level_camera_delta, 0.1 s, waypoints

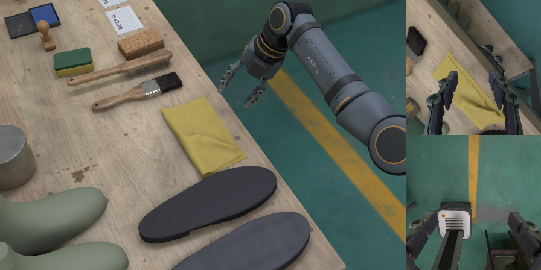R 630 679 1195, 0 100 0, 91 0 42, 106. L 33 740 804, -45 89 9, 83 45 -32, 52. Camera 1694, -4 74 68, 100 6 0

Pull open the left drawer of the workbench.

R500500500500500500500 L510500505512485506495
